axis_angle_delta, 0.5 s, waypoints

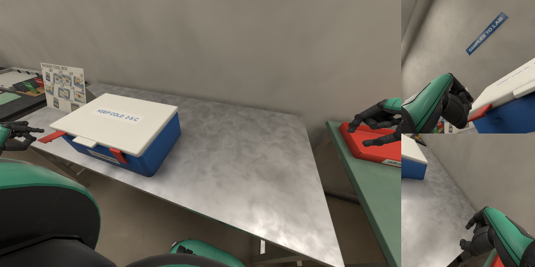R 481 -267 1091, 9 17 -98, 80 57 17, 14, tips 15 26 125, 15 68 126, 7 43 74, -10 40 66, -22 39 60. L 239 695 1033, 81 20 -55, -53 -14 -84, 0, tips 21 -44 80, 17 -48 125, 6 -44 74, -10 -40 66, -22 -38 60. Base. Head 20 40. Camera 116 30 1344, 66 26 -70, 34 -94 -3

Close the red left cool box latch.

right position: 0.0 0.0 0.0; thumb: 0.0 0.0 0.0; index: 0.0 0.0 0.0; middle: 0.0 0.0 0.0; ring: 0.0 0.0 -0.1; little: 0.0 0.0 0.0
left position: 0.0 0.4 -0.2; rotation: 0.66 0.11 0.75 0.6; thumb: 0.0 0.0 0.0; index: 0.0 0.0 0.0; middle: 0.0 0.0 0.1; ring: 0.0 0.0 0.0; little: 0.0 0.0 0.0
base: 0.0 0.0 0.0
